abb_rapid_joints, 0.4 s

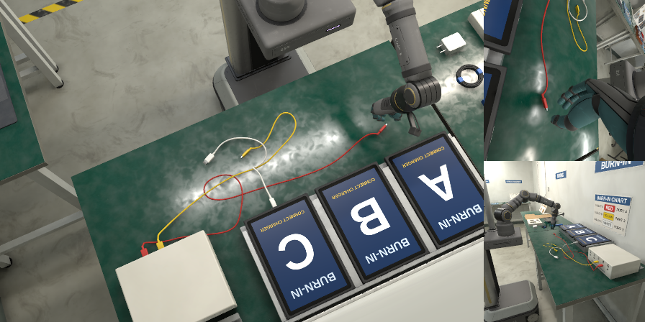R joints -40 55 -44 73 30 84 124, 502 110 853, 9 38 -92, -65 -68 -34, 22, tips 13 22 104, 20 57 105, 5 57 105. Torso joints 514. Base. Camera 878 -395 2081, -33 7 -94, 40 91 -7
MoveAbsJ [-40.5,55.0,-44.0,73.4,30.2,84.4,123.8], vmax, fine, tool0;
g_MoveTo 22.1;
Set_thumb [13.0,21.9,104.4];
Set_index [19.6,56.6,105.5];
Set_middle [5.1,56.6,105.1];
Set_torso [513.9];
Set_base [0.0,0.0,0.0];

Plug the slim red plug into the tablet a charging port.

MoveAbsJ [-34.4,65.0,-43.1,58.0,35.7,97.8,145.4], vmax, fine, tool0;
g_MoveTo 22.5;
Set_thumb [13.1,21.5,104.5];
Set_index [19.6,56.8,105.5];
Set_middle [5.1,56.4,104.8];
